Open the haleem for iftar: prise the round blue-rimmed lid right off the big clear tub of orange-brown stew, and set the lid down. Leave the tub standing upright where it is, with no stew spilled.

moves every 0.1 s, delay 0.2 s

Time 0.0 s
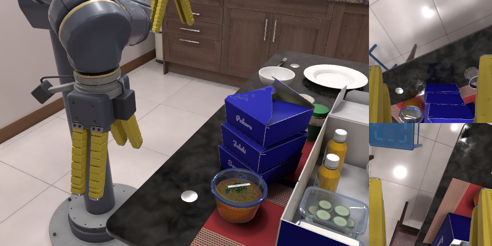C531 R472592365500600500531500595110e469552449 L491580525500600500576500565110e526512604

hold
Le497490500
Le493475499
Le489465498
Le486462497
Le484462496
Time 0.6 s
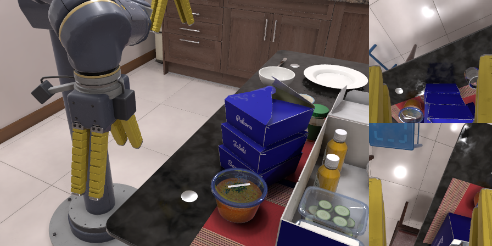C531 R472592365500600500531500595110e469552449 L492580525500600500576500565110e525508604

Le482463495
Le480464493
Le478465492
Le476466490
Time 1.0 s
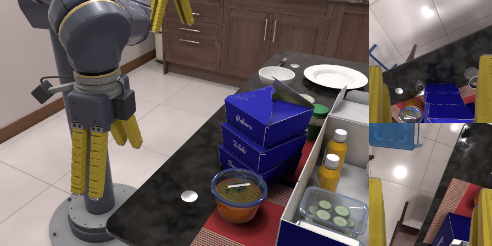C531 R471592365500600500531500595110e469552449 L491580525500600500576500565110e518492602

Le475468489
R502503502497497500500 L501497500500496501460
R505508504492491500500 L503494499501488503460
R510513509487483500500 L506490499501479505460
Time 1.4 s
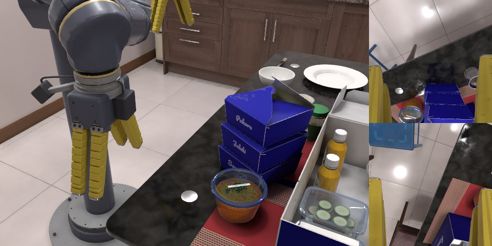C531 R471592365500600500531500595110e469552449 L491580525500600500576500566110e508478598

R512517511483477500500 L505485497502472508500e502499507
R513520514479474500500 L503481494502467510500
R515522516476471501500 L503479490501463512460
R517523518475470501500 L502478485500463514460
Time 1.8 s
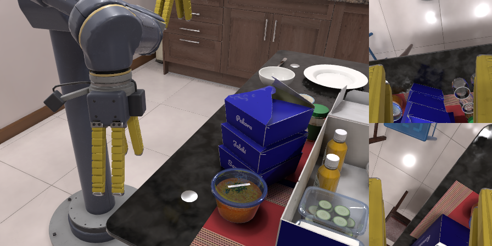C531 R476598369504598480505520598110e475563461 L493575524491600501550504587100e508476599

R517523518475469500500 L501476480499464516460
R516523518476469500500 L500475473497467518460e510512508
R516522519475469500500 L500476467494470520461e513517507
R517522520475469499500 L500479459490474521500e517525506
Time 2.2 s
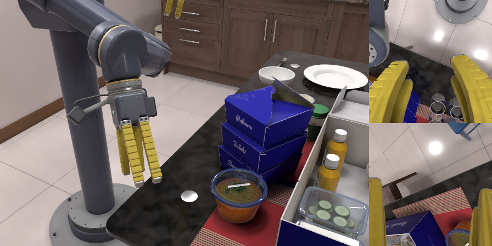C531 R482607376519585451464552577110e478587482 L494565517472596491497509600047e511479603

R517523520475468499500 L502483451485479521500e521536503
R517523520475468499500 L506489444479484518500e523546500
R518523520475468499500 L509497441474488514500e523555497
R514519517479474499500 L510504450476492508500
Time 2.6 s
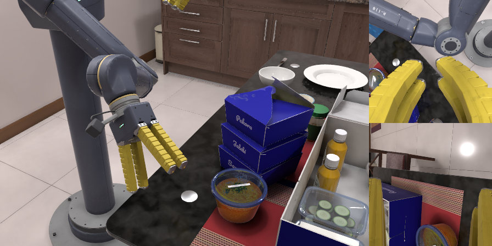C531 R490616385544565438438572532110e466611498 L494557499453581464460517590017e517488604

R509513511486482499500 L508507466483495503500
R505508506491488499500e494506505 L505507480488497500500
R503506502493490499500e530478511 L505508484490498499500
R505507504494491499500e556454515 L505509485491498498500
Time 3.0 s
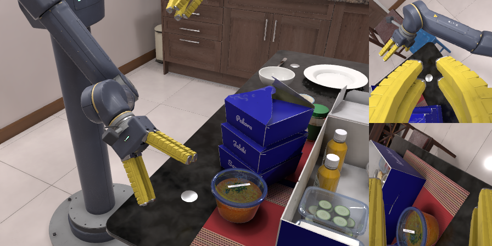C531 R495623391564549441434575491110e449627505 L498558481450562439448535578017e524507602

R507508507494491500500e558446510 L505508484491498498500
R506508508494491501500e545452503 L504507485491498499500
R507509508492489501500e534458494 L506512482490497498500
R509512510489485501500e525464488 L508519478488496495500
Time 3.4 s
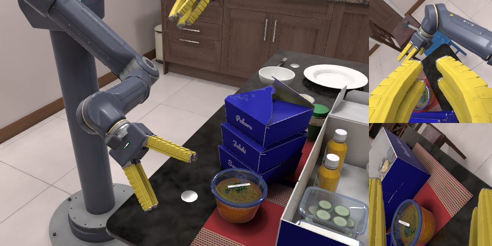C531 R496626393573542446438574474110e466613509 L500561474453555430447546571017e526515601

R511513511487483500500e514476484 L509524475487496493500
R511515512485481501500e503492482 L511529473486495492500
R513519514481476501500e491508479 L513539471485492488500
R515523516478471501500e480521476 L514550470484489483500
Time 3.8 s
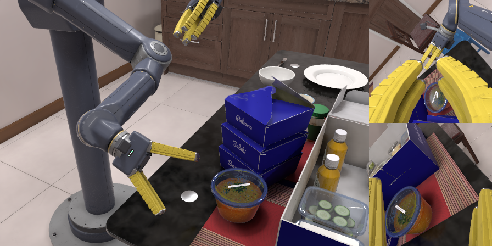C531 R500631397583533456446568450110e477599505 L503569465460545420448561560017e527527598

R515526515476468500500e472528473 L513559472487487480500
R515527515475468500500e471525469 L511563477490486480500
R515527514475468500500e474517465 L509565482494485480500e480497458
R514528513476469501500e476510462 L509567488497484480500e474496451
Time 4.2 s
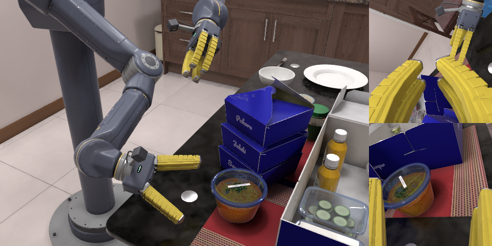C531 R507640404596524484474544414110e470605496 L509591453483535408458582539017e525543591

R512526510478471501500e480503461 L510567495501482479500e473508455
R510524508481475501500e480502465 L507566500503482481500e476530467
R509518505485481500500e482502472 L504561505506482484500e480545481
R506514503490486501500 L501553507506483487500e483550491
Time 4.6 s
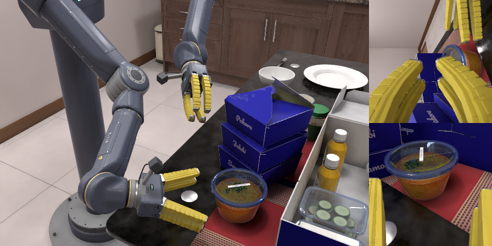C531 R513651408596524517515512402110e461610482 L512618448513531406475593528017e515546574

R502508502494493501500 L501541508505485490500e486544497
R500504501498498501500 L500530507504489494500e489535500
L501515505503494497500e494519501
Le498506500
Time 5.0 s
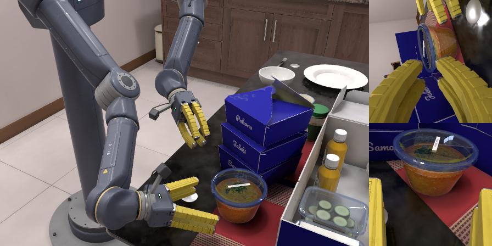C531 R515656409592527529531500405110e455610473 L513637451536533413484594529017e508565569

hold
hold
R515504501
R530508504
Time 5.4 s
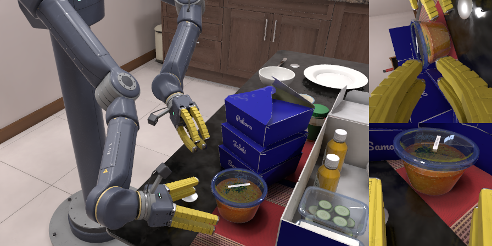C531 R515656410592527529531500405110e455610473 L513641452541534415485594531017e507570570

R537509507
R533507509
R526505508
R520502507
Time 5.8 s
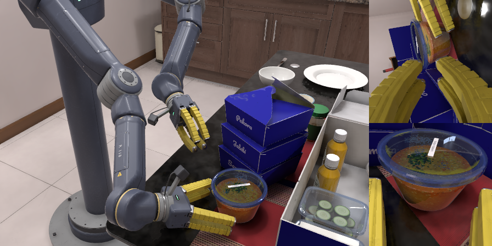C531 R527659412592527530531500405110e457606470 L513640452541534416485594531017e507570570

R512501504e507491499
R508500503e507491498
R505500501
hold
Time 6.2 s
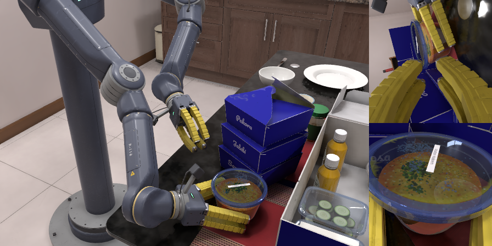C531 R534660414592527529531500405110e460603470 L513640452541534416485594531017e507570569

hold
hold
R500499500500500500487
hold
hold
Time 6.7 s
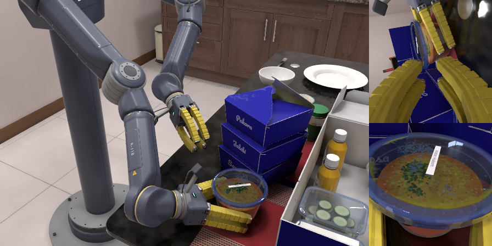C531 R535660414592527529531500405110e461602469 L513640452541534415485594531017e507570570

hold
hold
hold
hold
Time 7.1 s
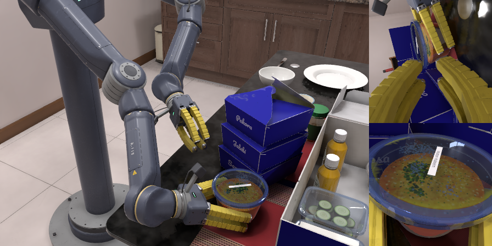C531 R535660414592527530531500405107e461602470 L513640452541534416485594531017e507570570

R500500500
hold
hold
R497499503500499500500 L501502498
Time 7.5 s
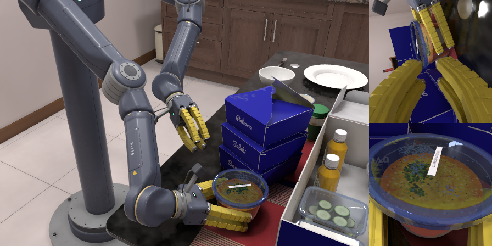C531 R535660414592527529530500405104e461601469 L513640452541534415485594531017e507570570

R493499506500498501500 L502504495e496510500
R490498508500497500500 L503506493e494515500
R488498509500496500500 L505508492e493515499
R487499510500496500500 L504508490e491514497
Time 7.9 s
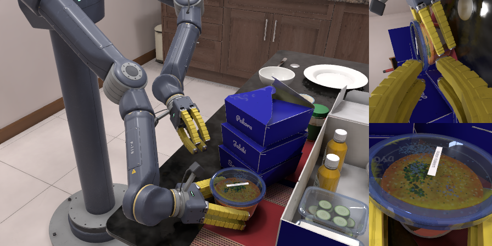C531 R533660416591528531532500405104e461602471 L514641450541534415485594531017e506571569

R488500511500496500500 L504508491e491514497
R490500510500496500500 L503507494e493512498
R492501507 L502505496e495510500
R495501504 L501502498
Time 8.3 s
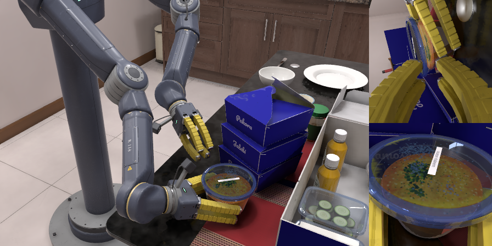C531 R528660420589528536537500407104e461605475 L516645447541534416485594531017e503577568

R499501502500499500500
R500500500
hold
L500500498
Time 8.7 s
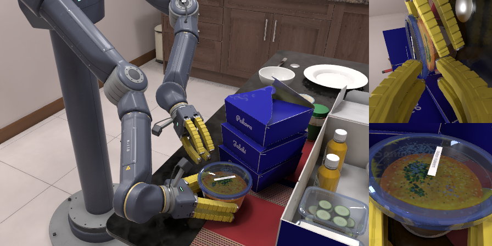C531 R526660422589528537539500408104e461607477 L516646446541534416485594531017e502580568

L503500493
L506501487
L508502485
L507502485
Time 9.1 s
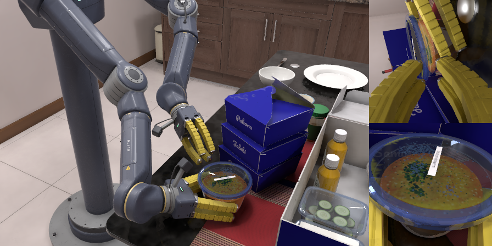C531 R526660422589528537539500408104e460607476 L517646444541534415485594531017e501580567

L506501486
L506501488e487507491
R500501500 L505501490e489509494
R500502500 L504501492e490507495
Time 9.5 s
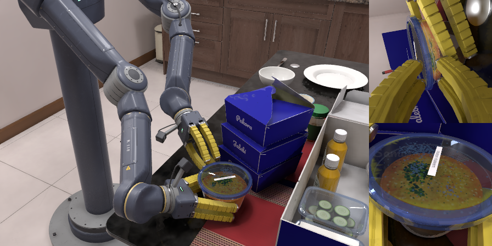C531 R526660422588528537539500408104e460607476 L520647438541534415485594531017e495581562

R500503501 L504500493
R500503502 L503500494
R500503502500500500490 L501500496
hold
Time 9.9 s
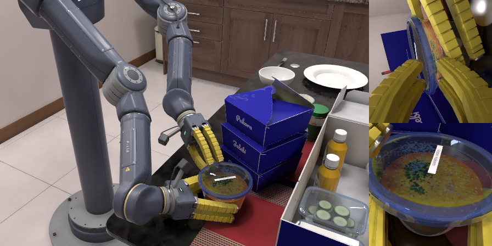C531 R526660421588528538539500408104e460607476 L522647435541535416485594531017e492583560

hold
hold
hold
hold
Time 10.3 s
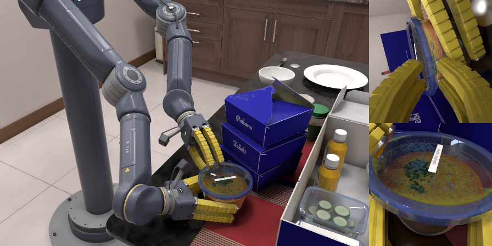C531 R526660421589527538539499408103e460607475 L522647435541535416485594532017e491583559

hold
L500499498499499500482
hold
hold
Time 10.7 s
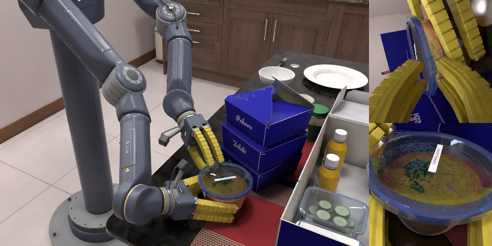C531 R526660421589527538539499408103e460607475 L522647435541535416485594531017e491583559

hold
hold
hold
hold
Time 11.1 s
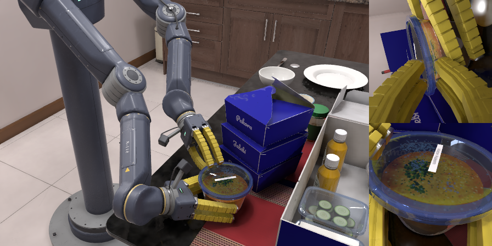C531 R526660421589527538539499408102e460607475 L522647435541535416485594531010e491584559

hold
hold
hold
hold
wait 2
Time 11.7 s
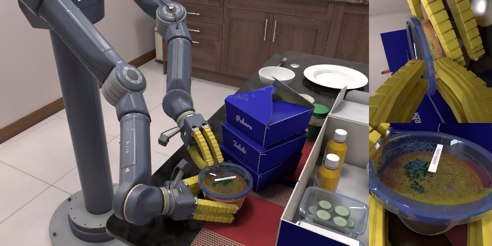C531 R526660421589527537539499408102e460607475 L522647435541535416485594531009e491584559

hold
hold
hold
hold
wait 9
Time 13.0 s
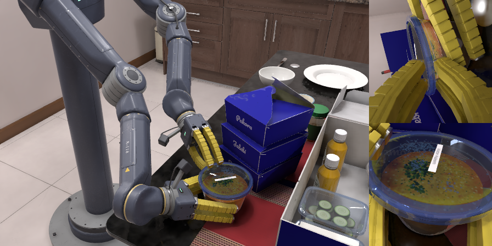C531 R526660421589527537539499408102e460607475 L522647435541535416485594531009e491584559

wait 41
L501476494
L503455491
R500502503500500500500 L504451491
R500502501499501500490 L502463494
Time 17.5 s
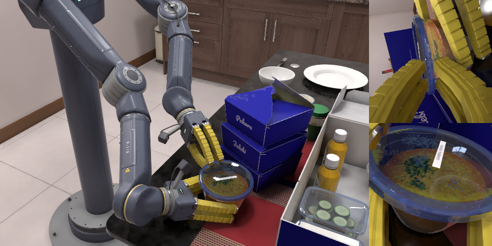C531 R526660421588527538539500408101e460607475 L522641434542534416485594531007e492582559

R500502501498501500490 L502480497
L500494499
R500500500
hold
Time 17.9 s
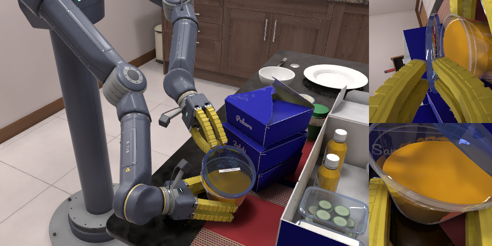C531 R526661422589528537539499408098e460607476 L523629431541534416485594531006e497570558

hold
hold
hold
hold
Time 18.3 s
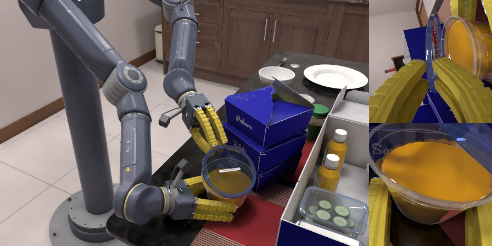C531 R526661421589528537539499408097e460607476 L523629431542534416485594531006e497570558

hold
hold
hold
hold
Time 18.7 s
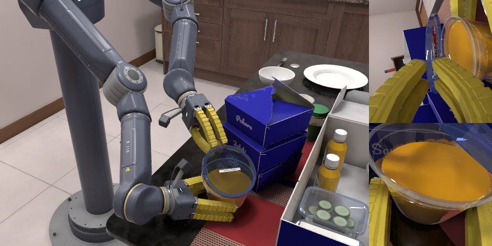C531 R526661421589528537539499408097e460607476 L523629431542534416485594531006e497570558

hold
hold
hold
hold
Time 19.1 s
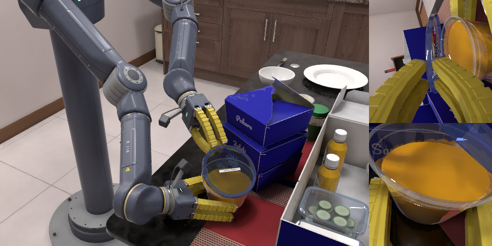C531 R526661421589528537539499408097e460607476 L523629431542534416485594531006e497570558

hold
hold
hold
hold
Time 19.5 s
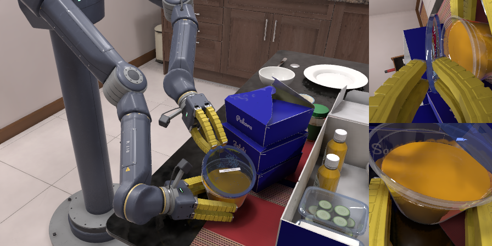C531 R526661421589528537539499408097e460607476 L523629431542534416485594531006e497570558

hold
hold
hold
hold
